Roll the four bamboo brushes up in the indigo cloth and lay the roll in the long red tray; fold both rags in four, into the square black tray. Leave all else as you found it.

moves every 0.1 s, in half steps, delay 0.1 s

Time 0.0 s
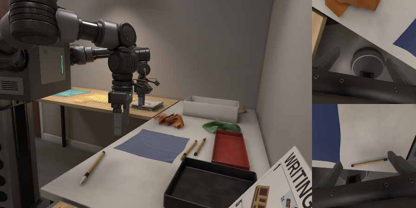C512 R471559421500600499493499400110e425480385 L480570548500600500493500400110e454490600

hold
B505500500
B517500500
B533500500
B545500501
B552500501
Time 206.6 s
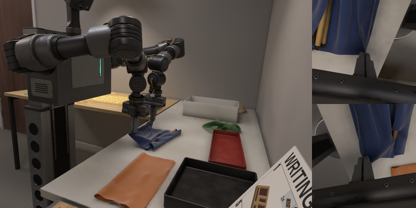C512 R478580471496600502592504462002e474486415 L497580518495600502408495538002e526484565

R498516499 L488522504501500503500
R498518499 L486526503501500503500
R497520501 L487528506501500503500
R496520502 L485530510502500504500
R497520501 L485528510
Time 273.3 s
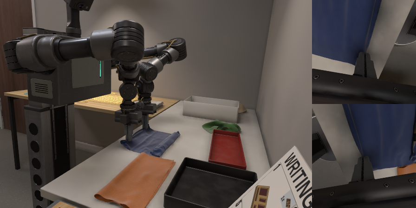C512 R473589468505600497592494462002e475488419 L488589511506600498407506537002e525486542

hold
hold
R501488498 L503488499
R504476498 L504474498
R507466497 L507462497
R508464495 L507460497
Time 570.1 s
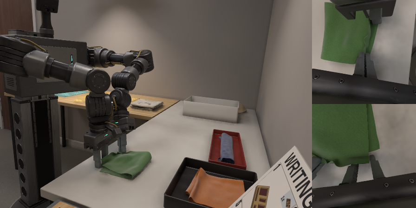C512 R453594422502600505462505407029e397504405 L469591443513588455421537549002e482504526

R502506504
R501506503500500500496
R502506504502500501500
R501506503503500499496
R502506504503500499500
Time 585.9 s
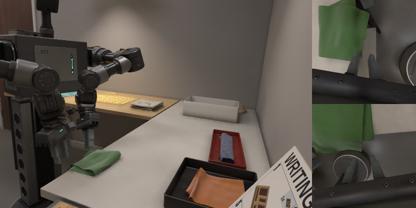C512 R418592422511599509477511403029e364504382 L433591451519586452429545554022e469502510

R493502503493480489500 L497500501499504495500
R495502504491478488500 L499500502499502495500
R495500504489476487500e486496492 L501500503499502495500
R493500503489474487500 L499500502498504492500
R493500503488472486500 L498502503498504492500
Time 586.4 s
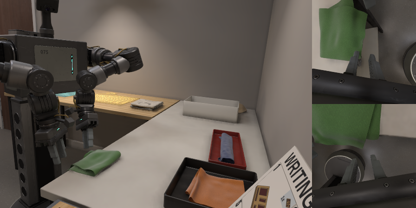C512 R417592423521598504498505400032e360505380 L433591452522584451433550555025e467502508

R493500503486470485500 L498502503498504492503
R493500503486470485505 L499502502498504492500
R496502502484472483500 L499502502498502492504
R496502502483472485500 L499502502498502492500
R496502502482472487500 L499502502498504492500
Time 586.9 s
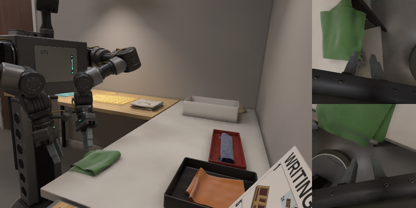C512 R416592424534594499524490404037e355508379 L432592452526582448439555556029e464502505

R497500501482474487500 L499502502498504492500
R499502502482476487500 L499502502498502492503
R499502502482476487500 L499502502496502491500
R500502500482476487503 L499504502497504489500
R500502500479476488500 L499504502498504492500
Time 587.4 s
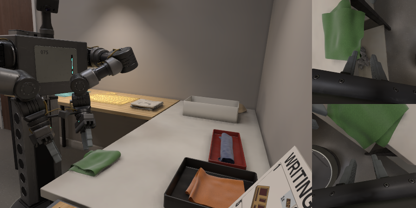C512 R415593424546589493544471415037e351512378 L432593452531578446445562557032e460503502

R502504501478478487500 L499502502498502492500
R501504503477476488497 L501504503498502492500
R500504500475476487500e479526499 L499504502498502492503
R500504500475476487500 L499502502498502492500
R500506504475478487500 L499502502498502492504
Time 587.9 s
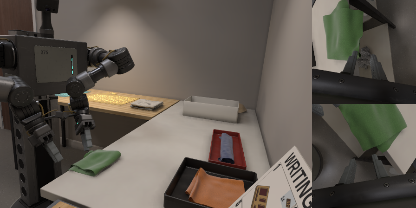C512 R416593424558581487556449434038e347519378 L432594453535574443452566557035e456504499

R501504503475478487500 L499502502498502492500
R501502503474480489500 L500502500500502493500
R501502503474482489500 L499502502499502495500
R502502504476484490504 L501502503499500495500
R500502500477486491500 L501502503499500495500
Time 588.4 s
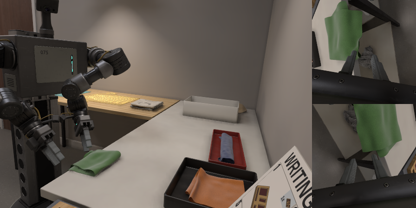C512 R416595425568571481560431459038e331536380 L432594453539571442457570557036e452505496

R503498499482488491500 L500500500499502495504
R501496498484490492500
R504496498487492494500 L500500500499500497500
R502498497
hold
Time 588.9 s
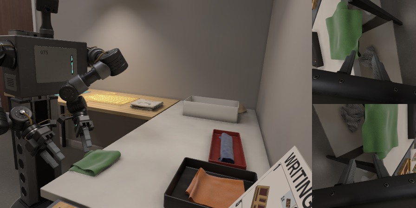C512 R416595425573565477560424475042e315553390 L432594453541569441460572557040e450506495

R504496498499500497503
R503498499
hold
R500498500500500500497
hold
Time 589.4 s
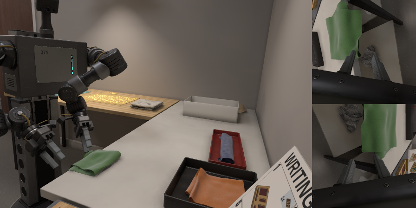C512 R416595424574564477559423476045e314554390 L432594453541569441460572557040e449506495

hold
hold
hold
R503502502500498496507 L501502498500500500504
R508506502501494491515 L503504495498500499509e498498496
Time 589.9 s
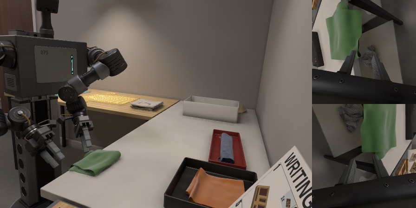C512 R416595424574564477559423476040e313555391 L432594453541569441460572557040e450506495

R511508502502492489500 L504504493
R513506498501492487523 L504502493498500499504
R513508498502490485500 L505506491
R513508501502490485522 L508506491500500500504
R514508499501490487500 L506504490
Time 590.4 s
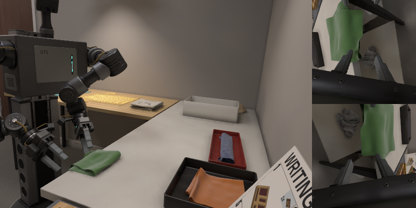C512 R420597424583554485551417479070e307558395 L433596451542568440460573556057e450506495

R516508500501492487508 L506502490498500499505
R517504499501494491500 L507502488
R516504500501496494500 L508502486500500500503e522514511
R519502500 L509502482e525520517
R523502497498498499504 L511502481500500500503e523520516
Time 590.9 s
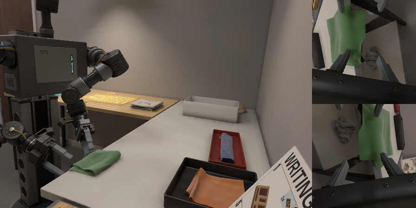C512 R423598424587548490546413481078e308559395 L435596448542568440461573556065e453509497

R528498496 L512500479e526518515
R529498494500500500500 L513500478500502500503e527520521
R530498493 L518498474e524514522
R529500494500500500504 L520500475500500500503e520514517
R527500493500500500500 L517500475
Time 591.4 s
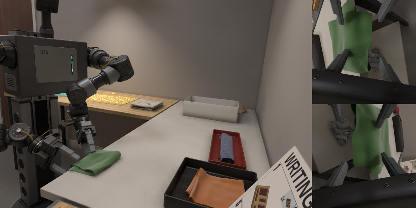C512 R431598423587548490546413481086e314561395 L439596441542568440461573556074e459513502

R526500492 L513500478499500502504
R520500494 L514498480
R516500496 L513498487
L507498492
R503500499500500500505
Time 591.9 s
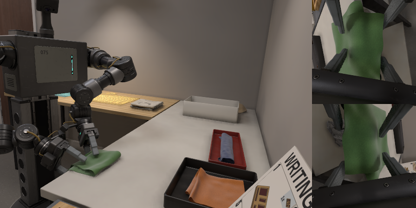C512 R437598421587548490546413481086e319561394 L443597437542568440461573556078e461513503

hold
hold
R499500502500500500497
hold
R500500500
hold
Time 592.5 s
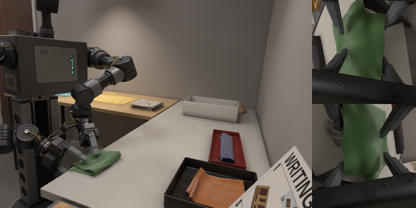C512 R437599421587548490546413481088e319561395 L443596436542568440461573556078e461513503

hold
R496496502500500500491 L498498503500500500492
R492490505500500500483 L497494505500500500485
R490488505 L496492507
R488486504500500500491e495488492 L495490509500500500479
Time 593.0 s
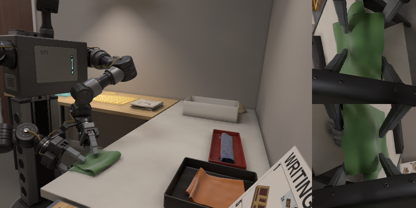C512 R435597422587548490546413481071e318560394 L442595437542568440461573556063e461513503

R488488504 L495490509
R490488505500500500492 L494492506500500500493
R490488505 L494494506
R491488504500500500492 L494492506501500498492
R491490504 L497492505
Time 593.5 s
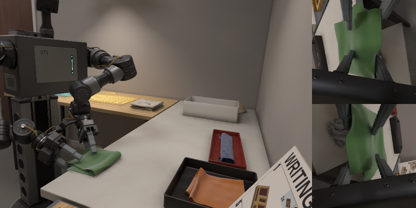C512 R432594423587548490546413481045e316558393 L441593439542568440461573556041e461512503

R491490504500500500492 L497494505500500500492
R491492504 L497496505
R493492503500500500491 L496496507500500500492
R495494501 L496496507
R496494502500500500492 L497498505500500500492
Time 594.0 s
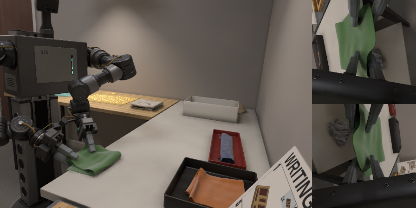C512 R430592424587548490546413481028e314557392 L440592441542568440461573556025e460511502

R496496502 L498500503
R496498502500500500490 L499500506500500500493
R496502502 L496500507
R496504502500500500495 L496502507500500500493
R496506502500500500495 L495504504500500500493
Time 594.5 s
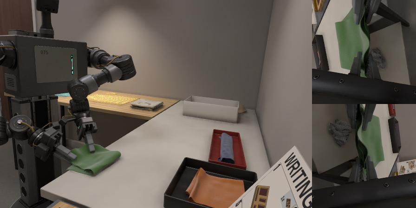C512 R429592424587548490546413481005e314557393 L439592442542568440461573556012e460511502

R496508502 L497504505500500500494
L498504503500500500494
L499502502500500500494
R500500500500500500490
hold
hold
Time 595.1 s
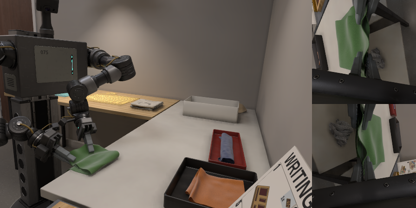C512 R429593425587548490546413481005e313558393 L438593442542568440461573556012e460512502

hold
hold
hold
R502492501501500503500 L503494499
R503484499501502505500 L504488498
R504478498502502508500 L502482497
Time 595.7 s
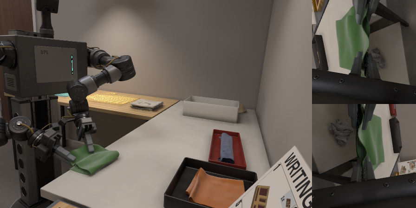C512 R429592425587549490547414481004e314557392 L439592442542568440461573556011e460511502

R504478498502500508500 L502480497
R504480498502500508500 L500480496
R505484496502502508500 L500484496
R505492496503502511500 L501490494
R506500494503502514500 L502492492
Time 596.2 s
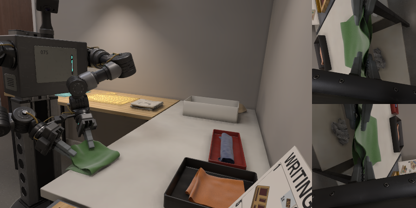C512 R430587424583555489552417478004e321549386 L439588441542568440461573556011e460508502

R508502491503502514500 L501494491
R508504486505502515500 L499494490
R509504485504502516500 L498496487
R509502482506502518500 L498496487
R510502480506502518500 L498496487
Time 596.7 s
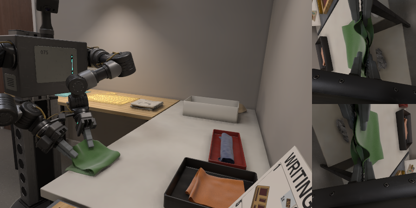C512 R432587421575565490562425475004e332539382 L439586438542568440461573556011e460508501

R509502482504502516500 L498496487
R508502484504502516500 L498496487e492490493
R508502486503502514500 L497498489e491492495
R506500487502502513500 L498498492
R503498490501500510500 L498498496
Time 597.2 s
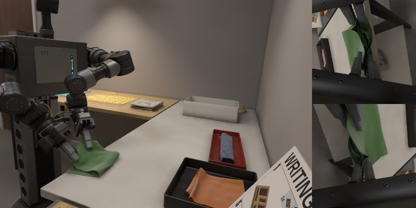C512 R434588416566575492570435471004e341533380 L439586435542568440461573556011e458506500

R502500497501500505500
R501500498
hold
hold
R498502503 L499502502
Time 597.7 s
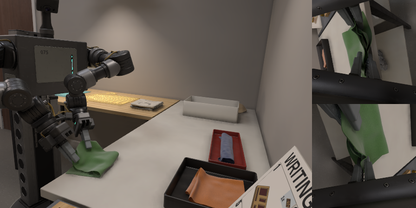C512 R435588415563577493573438470004e342532380 L438585435542568440461573556011e458506500

R495504509499500497500 L500506504500500500506
R491506511 L499508509
R489506514500498496500 L500508512500500500514
R490504517500498496500 L502508513498500499497
R490506517500498496500 L503510511498500499490
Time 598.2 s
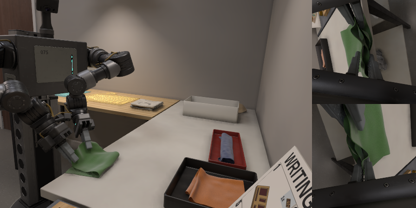C512 R433589418565576493571436471004e340534381 L438587436542568440461573556025e459508501

R490506517 L503512511
R488506516500500496500 L500512512500500500495
R489504514 L501510510
R488506512499498497500 L500510507500498500504
R492506509499498497500 L501508505
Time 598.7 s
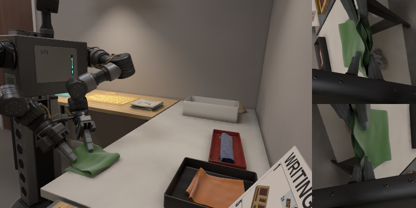C512 R430590422568573493569434471004e336537381 L439590439542568439461574555024e459510501

R495504509 L501508505500500500504
R499502506501500498500 L501508503
L502506501500500500504
R500500500 L504506498
Re502492497 L505506496500500500504
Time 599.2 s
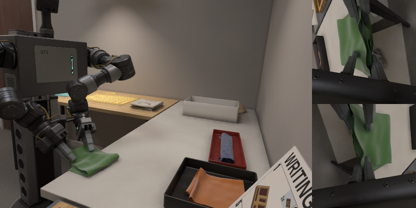C512 R429591423569572494568433472004e335538382 L439592440542568440461574555032e459512502

L502506497
L501506498
L499506502
L497506505500500500503
L496506511
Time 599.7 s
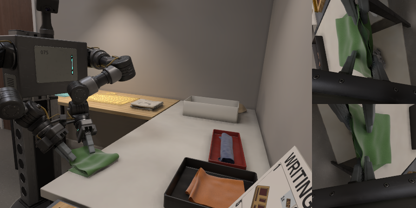C512 R429591423569572494568433472004e335538381 L439594439542568440461574555039e460513502

L492506516
L492506521
L490506524500500500503
L490506524
L490506524e492502493
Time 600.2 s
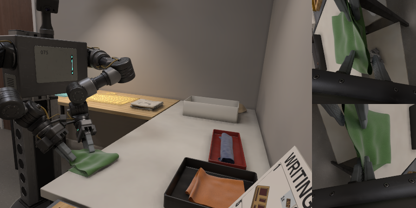C512 R429591423569572494568433472004e335538381 L437595444542568439461574555042e459515502

L491506523e487496490
L494504522500500500503e487490490
L494502517e487488490
L497502512e488484488
L499500506e490492494
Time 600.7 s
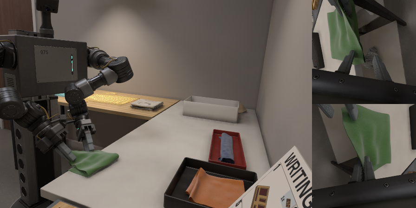C512 R429591423569572494568433472004e335538381 L435596450542568439461574555045e456513499

hold
L499500502
hold
hold
hold
L507502500500500500504
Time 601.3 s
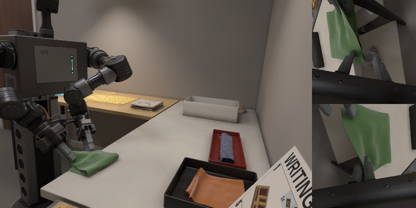C512 R429591423569572494568433472004e335538381 L435597450542568439461574555045e456513499

L515502498500500500509
L521502496
L522502495500500500504
L522502495
L521500492
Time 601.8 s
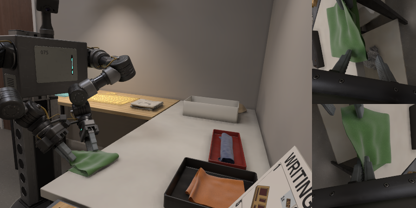C512 R429591423569572494568433472004e335538381 L440597449542568440461574555058e460512502

L518500490
L513498489500500500505
L512498488
L510496487500500500503e513504510
L507496488
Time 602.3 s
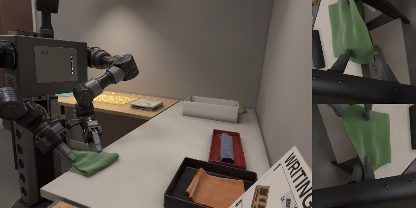C512 R429591423569572494568433472004e335538381 L444597446542568440461573555066e463512505

L503496490500500500491
L500494496
L497494501500500500482
L496494507
L495492509500500500492
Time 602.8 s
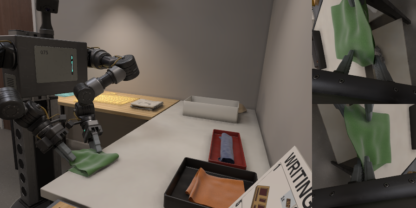C512 R429591423569572494568433472004e335538381 L444596445542568440461573556048e464512505

L495492509
L495492509500500500492
L493494508
L494494506500500500492
L497492505
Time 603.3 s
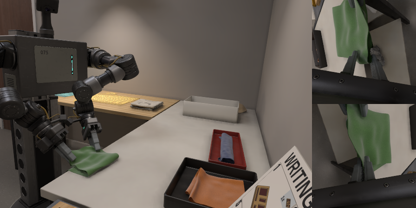C512 R429591423569572494568433472004e335538381 L442594447542568440461573556024e463511504

L497492505500500500492
L495494504
L496498507500500500493
L496500507
L497502505500500500495
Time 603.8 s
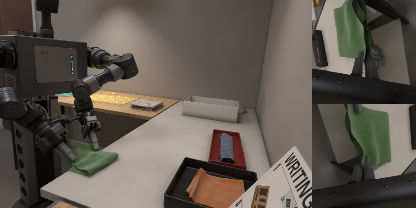C512 R429591423569572494568433472004e335538381 L441593449542568440461573556008e462510504

L498502503
L500502504
L501498503
L501494498
L502490497
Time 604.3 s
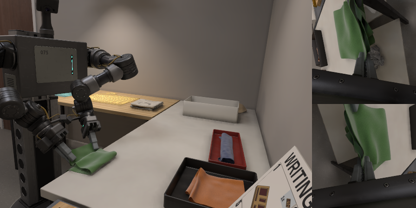C512 R429591423569572494568433472004e335538381 L441592449542568440461573556003e462510504

L501486494
L503482490
L504480489
L504480489
L504480489
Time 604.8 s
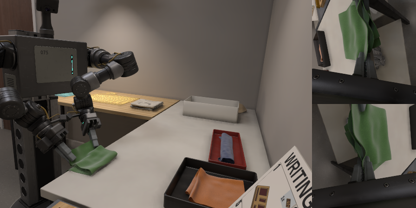C512 R429591423569572494568433472004e335538381 L442588447542568440461573556003e463507504

L506480490
L505482491
L504484493
L501488494
hold
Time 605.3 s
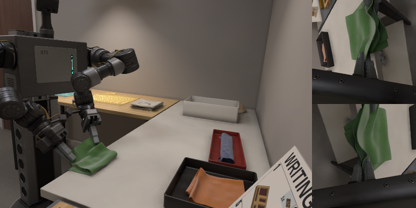C512 R429591423569572494568433472004e335538381 L443584445542568440461573556003e463503505

L500498500
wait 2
L502504497
R499498497 L504508493
L506510490
R499498497 L504512489e500504500
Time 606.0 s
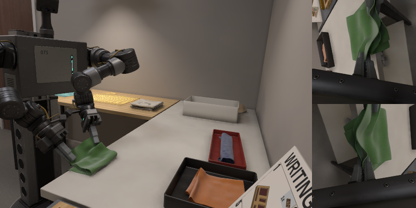C512 R429591423569572494568433472004e335537381 L444584444542568440461573556003e464505505

R499498497 L504512489
R499496497 L504512489
R500496496 L505514491
R500498496 L506516494
R500498496 L504518498
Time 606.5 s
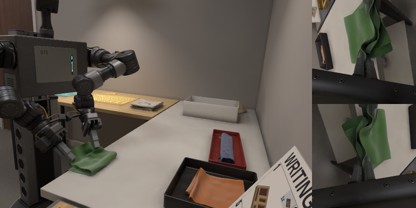C512 R429590422569572494568433472004e334537381 L445588441542568440461573556003e464507505

R500498496 L502520501
R500498496 L500518500
R500500496 L501516498
R500500496
R501500494
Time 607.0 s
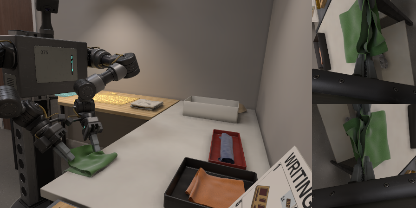C512 R429590421569572494568432472004e334536381 L445591440542567439461574555003e464509506

R502500492
R502500492
R502500492
R504500493
R503500495
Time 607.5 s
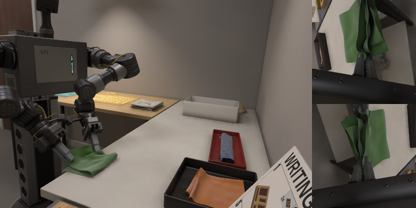C512 R429590419569572494568432472004e333536380 L445591440542567439461574555003e464509506

R503498495
R501498494
R502500492
hold
R503502495
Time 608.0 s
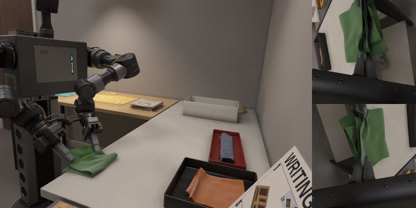C512 R429589418569572494568433472004e332535380 L445591440542567439461574555003e464509506

R504502493
R507502492
R508502491
R510500492
R511500490
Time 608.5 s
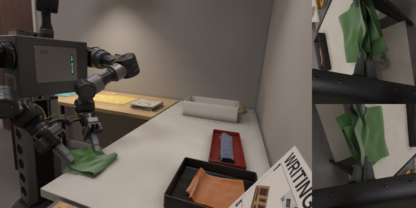C512 R430589416569572494568433472004e333535380 L445591440542567439461574555003e464509506

R511502490
R510502492
R508502495
hold
hold
